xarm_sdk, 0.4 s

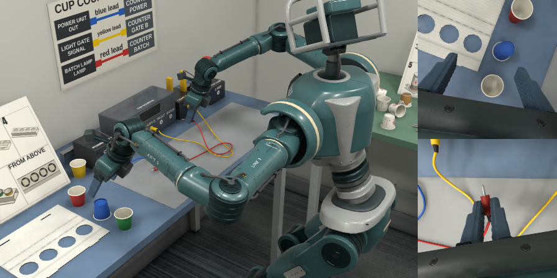R 545 -11 77, 32 7 -95, 22 -98 0, 11. L 416 535 153, 49 8 -87, 16 -99 0, 80. Base. Camera -502 1324 940, 51 -71 -49, -82 -58 -2
right.set_servo_cartesian([544.7, -10.6, 76.6, 180.0, -19.0, 12.6])
right.set_gripper_position(83)
left.set_servo_cartesian([416.1, 534.9, 152.6, -179.9, -30.0, 9.0])
left.set_gripper_position(620)
base.move(0.0, 0.0, 0.0)

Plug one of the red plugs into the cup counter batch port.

right.set_servo_cartesian([597.8, -39.7, 53.6, 179.7, -19.2, 2.3])
right.set_gripper_position(0)
left.set_servo_cartesian([416.3, 534.8, 152.8, -179.9, -29.9, 8.9])
base.move(0.1, 0.0, 0.0)
